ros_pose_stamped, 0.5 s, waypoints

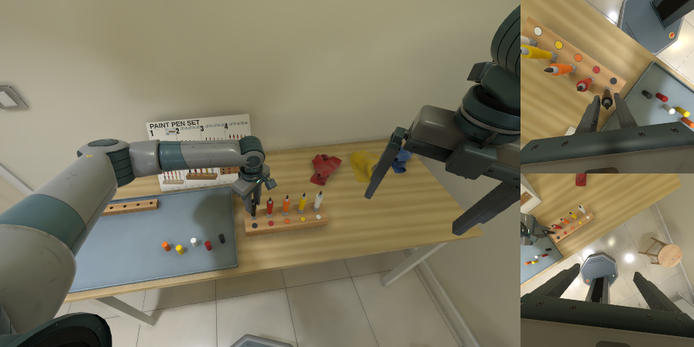R 394 -200 488, -1 0 -100, -34 -94 0, 128. L 578 126 130, 0 0 -100, -88 48 0, 34. Base. Camera 134 14 815, 65 13 -75, 19 -98 0
right_pose: {position: {x: 0.3937, y: -0.2003, z: 0.4879}, orientation: {x: 0.985, y: -0.174, z: -0.003, w: 0.001}}
right_gripper: {position: 0.1280}
left_pose: {position: {x: 0.5780, y: 0.1265, z: 0.1297}, orientation: {x: 0.510, y: -0.860, z: -0.001, w: 0.002}}
left_gripper: {position: 0.0336}
base: {forward: 0.0000, left: 0.0000, turn_left: 0.000}

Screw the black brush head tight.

right_pose: {position: {x: 0.3938, y: -0.2004, z: 0.4880}, orientation: {x: 0.985, y: -0.174, z: -0.002, w: 0.002}}
left_pose: {position: {x: 0.5774, y: 0.1264, z: 0.1296}, orientation: {x: 0.441, y: -0.897, z: -0.001, w: -0.001}}
left_gripper: {position: 0.0000}
base: {forward: 0.0000, left: -0.0001, turn_left: 0.000}
